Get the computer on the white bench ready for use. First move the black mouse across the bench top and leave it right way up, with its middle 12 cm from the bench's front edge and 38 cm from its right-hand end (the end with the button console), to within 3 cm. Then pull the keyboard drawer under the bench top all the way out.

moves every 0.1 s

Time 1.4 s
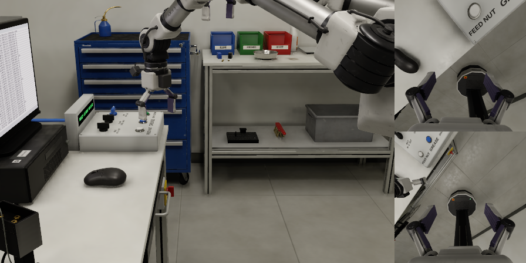C519 R515525600500600500571500570096e582503573 L470590559500600500571500570096e517491512

R504500499 L502499500
L498499496500499500500
R505500498 L493500489500498500500
L488502482500494501500
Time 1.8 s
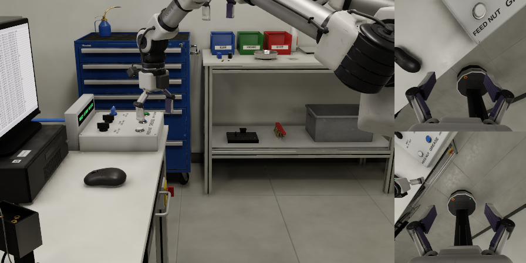C519 R515525600500600500571500570096e583501573 L468590557500600500569500572096e516491511

L484503476501488502500
L482504473501485502500
L482504471500483502500
L482505471500482502500
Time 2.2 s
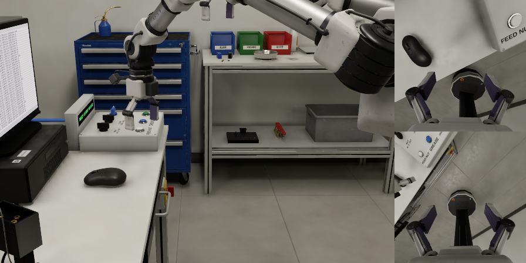C519 R515525600500600500571500570096e583502573 L459592545498600501551500586096e510490503

L480505472500483503500
L480506471500483503500
L481507471500482503500
L481507470500482502500
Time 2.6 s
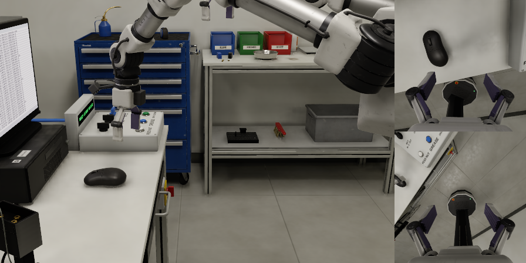C519 R515525600500600500571500570096e583502573 L450596533494600501527501596096e503492494

L482508470501482502500
L482509472501484503500
L483511474500485503500
L486511480499490502500
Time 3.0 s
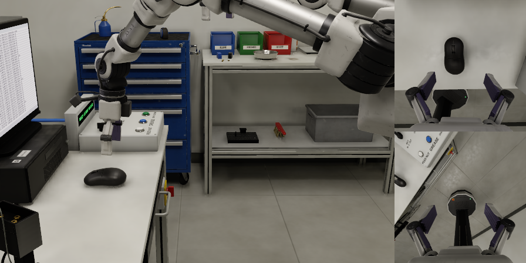C519 R515525600500600500571500570096e583503573 L442600521492600501504500600096e498495486

L491511486499495501500
L496507493
L499502497
L501499500
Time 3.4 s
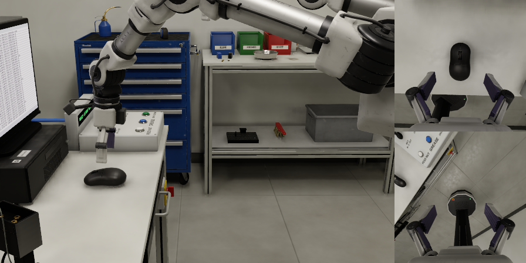C519 R515525600500600500571500570096e583503573 L439603518491600500501500600096e496498484

hold
hold
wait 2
L503497499
hold
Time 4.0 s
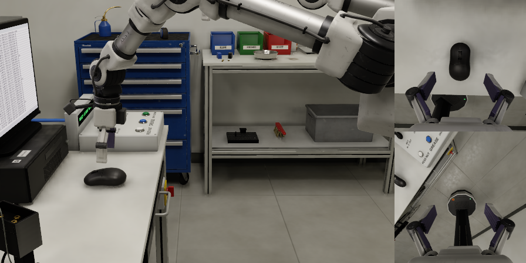C519 R515525600500600500571500570096e583502573 L439603518491600500501501600096e496498484

L503498500
L502499500
hold
L501500499
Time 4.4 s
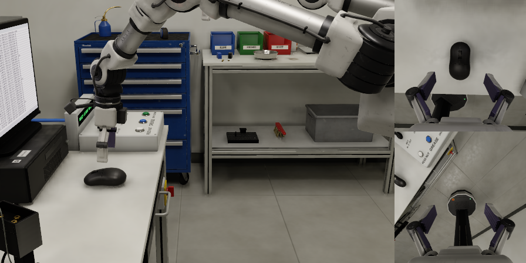C519 R515525600500600500571500570096e583503573 L440603519491600500501501600096e496498484

L501508499500501500500
L499518498
L498527499500502500500
L497532500
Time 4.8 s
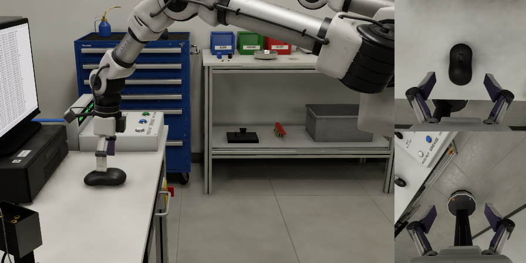C519 R515525600500600500571500570096e583503573 L439610518492600500503501600096e494504486

L498527500
L500517499
L502507499
hold
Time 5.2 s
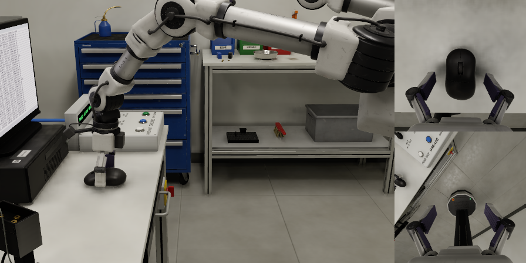C519 R515525600500600500571500570096e583503573 L438619518492600500504501600096e493511488

hold
L501498500500500501460
L501499500500500500460
L502499500500500500460
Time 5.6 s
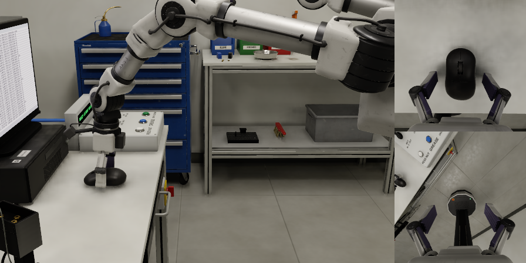C519 R515525600500600500571500570096e583503573 L438619518491600500504501600082e493511488

L502499500500500500460
L502498500500500500460
L501498499500500500490
L501498499500500501490
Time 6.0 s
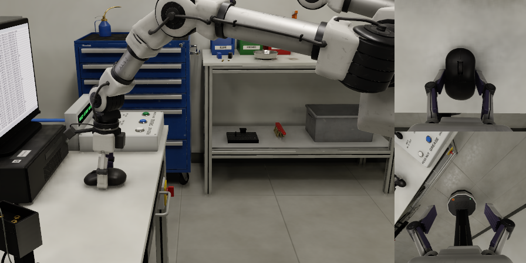C519 R515525600500600500571500570096e583503573 L438620518492600500504501600060e493511488

L502493500500500501490
L502487500
L502479500
L502474499
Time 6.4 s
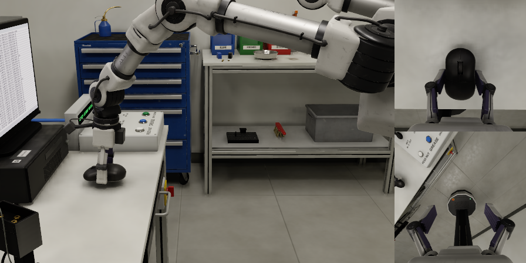C519 R515525600500600500571500570096e583503573 L438615518491600500504500600060e494507487

L502475499
L501479500
L501488500
hold
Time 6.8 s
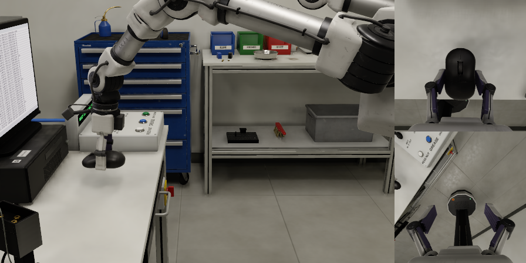C519 R515525600500600500571500570096e583503573 L438607518491600500504501600060e495501485

hold
hold
L503498507
L504498516
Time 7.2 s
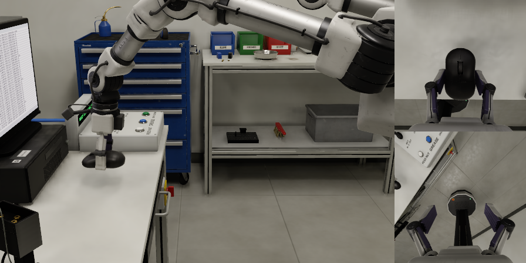C519 R515525600500600500571500570096e583503573 L438607519491600500504500600060e495502486

L505498528
L506498537501500500500
L507500543
L507503544
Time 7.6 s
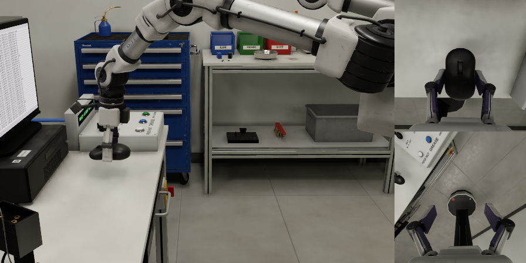C519 R515525600500600500571500570096e583503573 L440607534491600500504501600060e499507497

L506509540
L506515531
L505520520
L503521510
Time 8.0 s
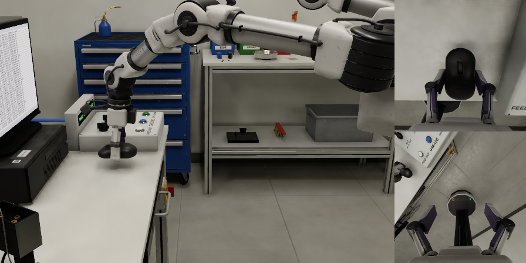C519 R515525600500600500571500570096e583503573 L442613548491600500504501600060e502519506

L502517503
L502512500
L502505499
hold
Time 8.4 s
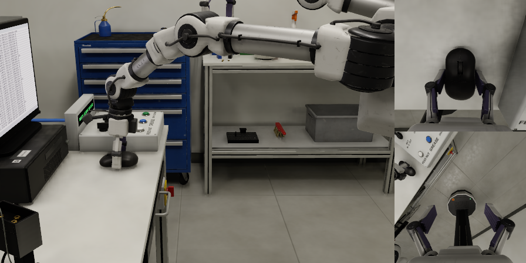C519 R515525600500600500571500570096e583503573 L442619549491600500504500600060e502525507

hold
hold
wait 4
L502498499500500500530
hold
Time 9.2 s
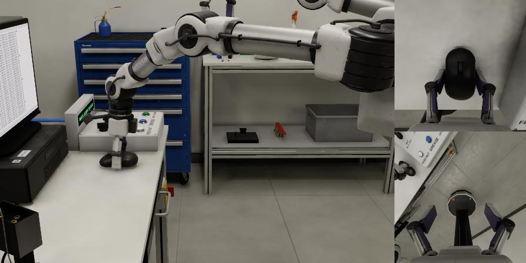C519 R515525600500600500571500570096e583503573 L442619549491600500504500600065e502525507

hold
hold
L502499499
hold
L503490499
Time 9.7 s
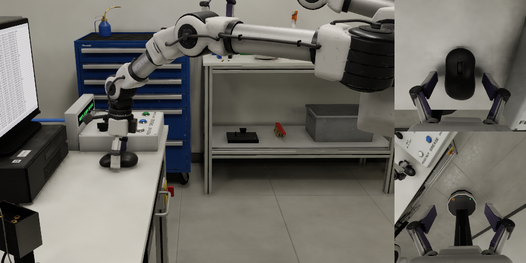C519 R515525600500600500571500570096e583503573 L442620549491600500504500600090e502525507

L504476498501499500500
L509465497504495502500
L519463496508491505500
L529471494510488506500
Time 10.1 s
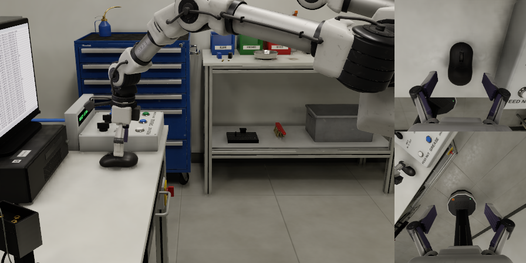C519 R515525600500600500571500570096e583503573 L445608548487599506497493600090e503507504

L536485493512487506500
L538498493513487505495
L537505493514487504500
L535510492514488503483
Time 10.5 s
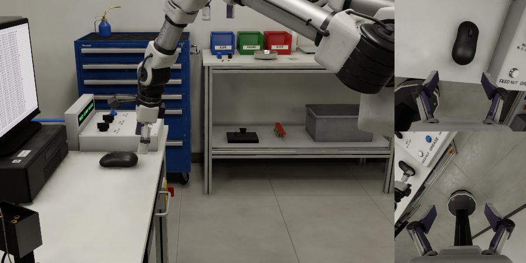C519 R515525600500600500571500570096e583502573 L461605545477595522479473594085e508490500

L534513492515488502500
L531515492516488500485
L530516490516488500500
L527517493516489498488
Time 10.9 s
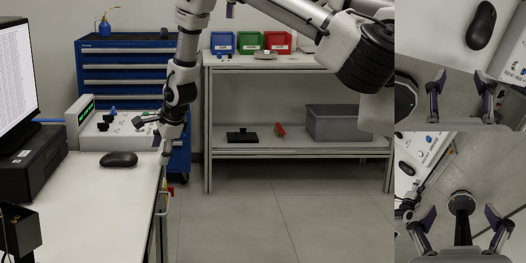C519 R515525600500600500571500570096e583502573 L473612542470587538464453580060e508490500

L523518495516490497500
L521519497517490497495
L520521498517490497500
L518523498517490497500
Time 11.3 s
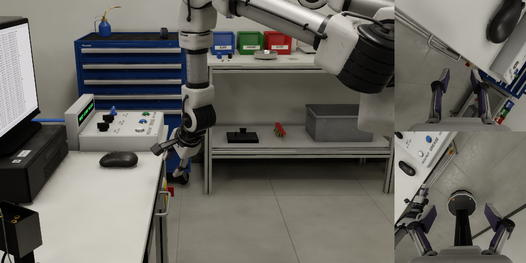C519 R515525600500600500571500570096e583503573 L483620540467578553450438560045e504500502

L516523499517491497500
L513523499517492497500
L510523500517492498500
L507524500518492498500
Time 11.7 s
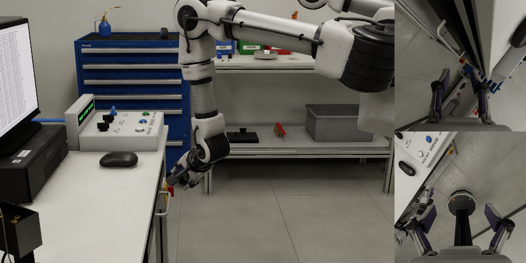C519 R515525600500600500571500570096e583502573 L488631540462565566440428536045e502517505

L505524500519493499500
L501524501519495501500
L498525502518496502500
L495523503515498504500
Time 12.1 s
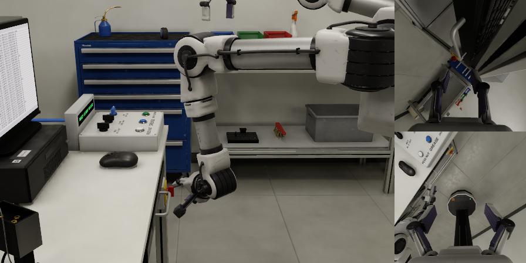C519 R515525600500600500571500570096e583502573 L488642540457545578437423511045e501539506

L492519505511499505500
L492513505507500505500
L495506503
L498502502501500502500
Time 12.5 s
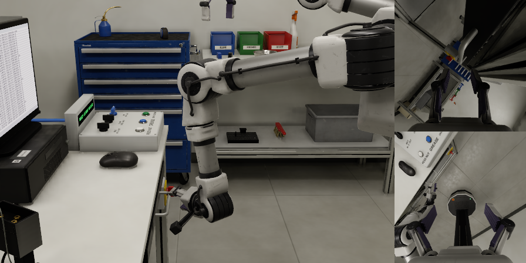C519 R515525600500600500571500570096e583502573 L485648542455534582442419501045e503551505

L500500501500500501500
hold
hold
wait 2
L500499501
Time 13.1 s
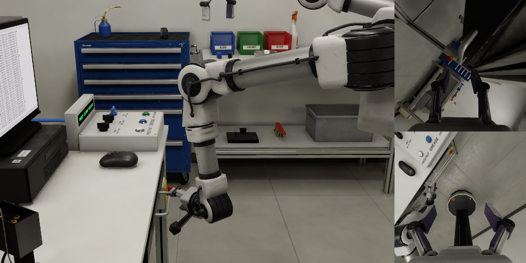C519 R515525600500600500571500570096e583502573 L485648542454533583442418501045e503552505

hold
hold
hold
L497503503
L492507507
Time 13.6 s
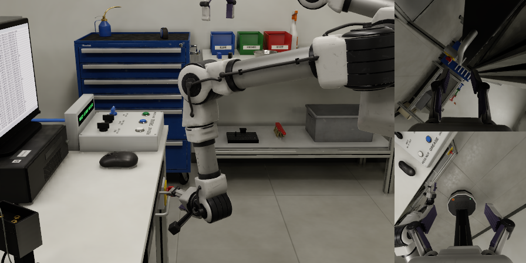C519 R515525600500600500571500570096e583502573 L484649543454533583442418501045e503552505

L488510511
L487510512
L489508509
L492505505
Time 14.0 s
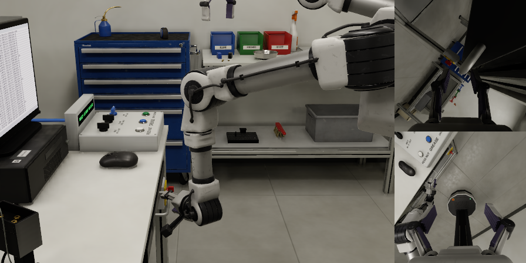C519 R515525600500600500571500570096e583502573 L479653548454533583442418501045e505557505

L496502502
hold
hold
L501498500500500500460
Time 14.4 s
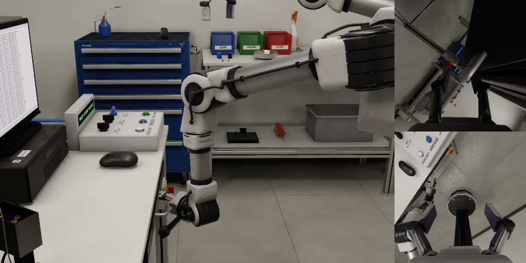C519 R515525600500600500571500570096e583502573 L477654549454533583442418501045e505557505

L501498500500500500460
L501499500500500500460
L501499500500500500477
hold
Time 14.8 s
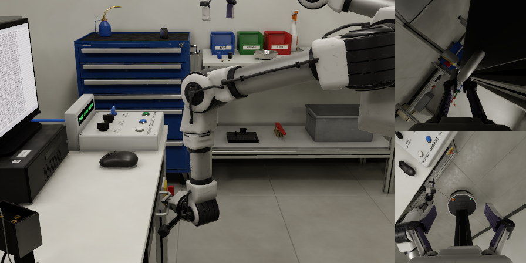C519 R515525600500600500571500570096e583502573 L477654549454533583442418500009e505557505

hold
L503500499
L508500500
L515500500
L526500500
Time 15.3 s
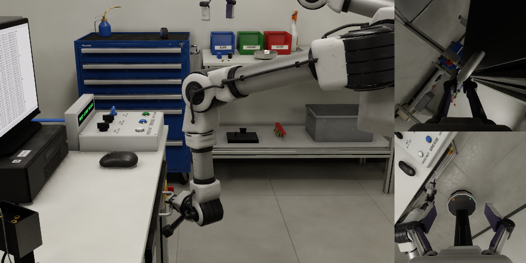C519 R515525600500600500571500570096e583503573 L481654549454533582442418500009e506557506

L535501501
L544500501
L548500500
R505500499 L548500500
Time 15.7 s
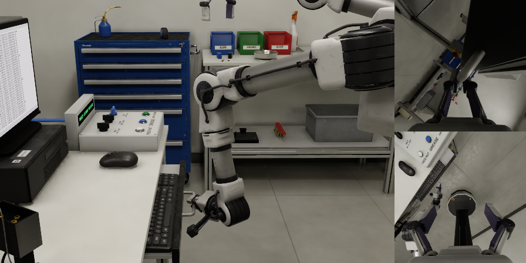C519 R515525600500600500571500570096e583502573 L498654549453533582443418500009e512558513

L547500499
L547500499
L548500500
L546501500
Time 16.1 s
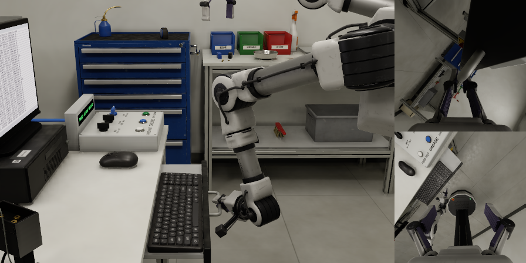C519 R515525600500600500571500570096e583502573 L518654548453533582443418500009e524562522

L544501499
L536501499
L530501499
R503500498 L523501499
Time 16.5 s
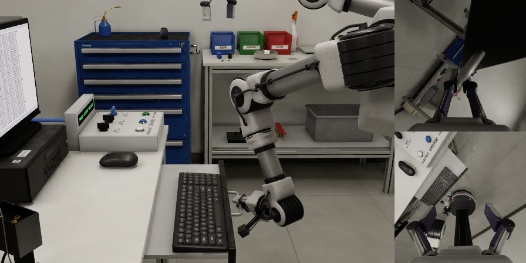C519 R515525600500600500571500570096e583502573 L531654548454532582443418500009e535565528

L518501498
L515501498
L514501498
L512501498
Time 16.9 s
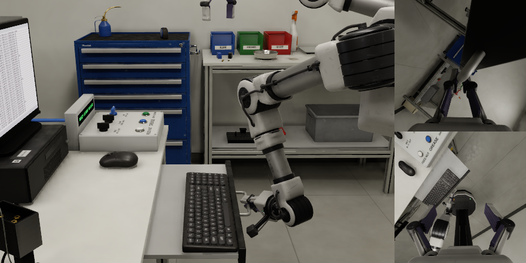C519 R515525600500600500571500570096e583502573 L537654548454532583443418500009e540566530

L511501498
hold
hold
hold
hold
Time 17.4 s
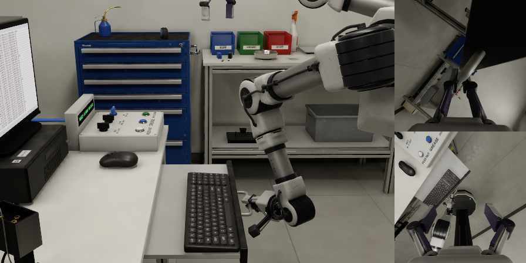C519 R515525600500600500571500570096e583502573 L537654548453532582443418500009e541566531

L507501498499501500535
hold
hold
hold
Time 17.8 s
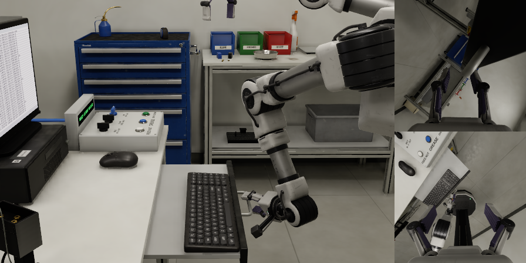C519 R516525600500600500571500570096e583502573 L539654548454533582443418501045e542567531

hold
hold
L503498497
L507495491
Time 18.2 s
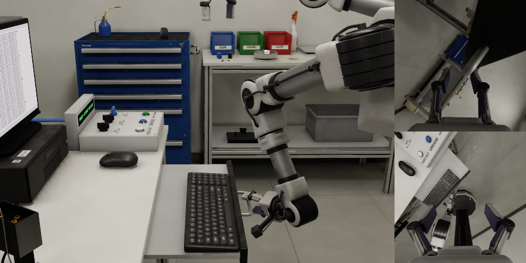C519 R515525600500600500571500570096e583501573 L539654547454533582443418501045e542567531

L513491484500500498500
L518488479500500494500
L519487478500500490512
L517489480500500486500
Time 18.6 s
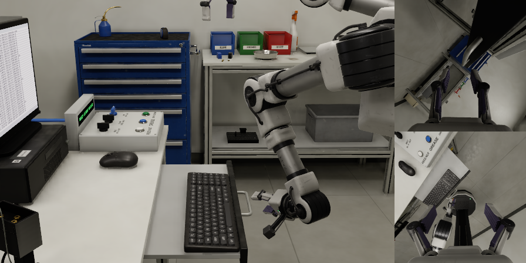C519 R515525600500600500571500570096e583501573 L546649538458539582434425502051e544565532

L514491483501500484539
L513491484501500485500
L513491485501500487528
L513492486500500491500
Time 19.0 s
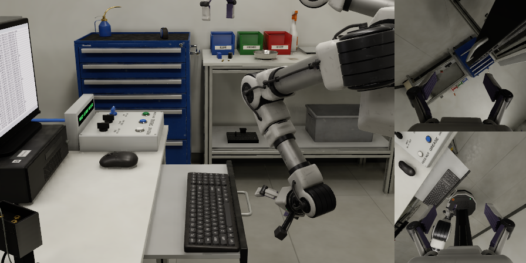C519 R515525600500600500571500570096e583502573 L552646531467547582419441501096e542563532

L510494489500500495500
hold
hold
hold
hold
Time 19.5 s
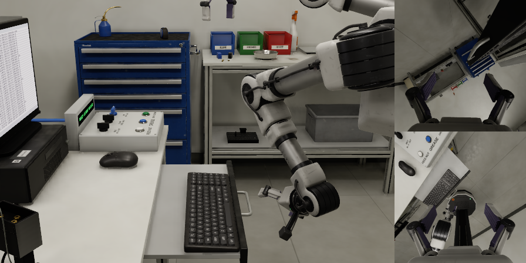C519 R515525600500600500571500570096e583502573 L553645529468547582418443501096e542564532

hold
L501500499
hold
hold
hold
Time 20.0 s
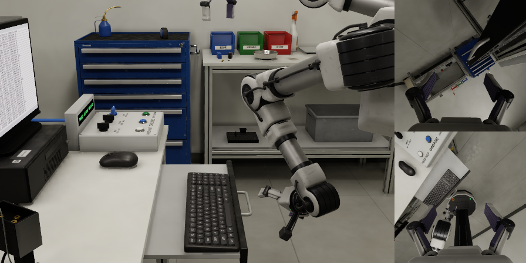C519 R515525600500600500571500570096e583502573 L554645529468547582418443501096e542564532

hold
hold
hold
hold
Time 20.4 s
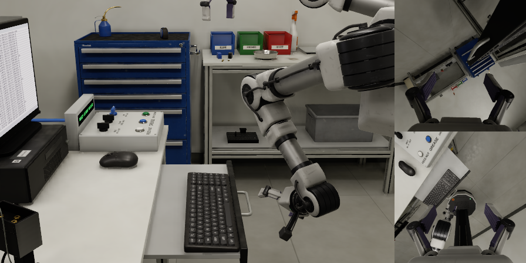C519 R515525600500600500571500570096e583502573 L554645529468547582418443501096e542564532

hold
hold
hold
hold
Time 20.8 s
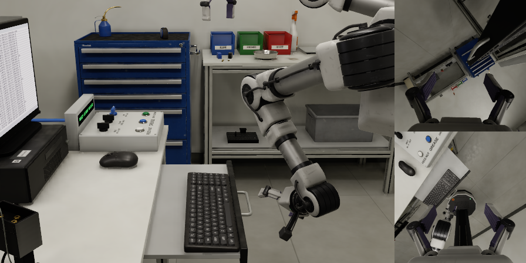C519 R515525600500600500571500570096e583502573 L554645529468547582418443501096e542564532

done
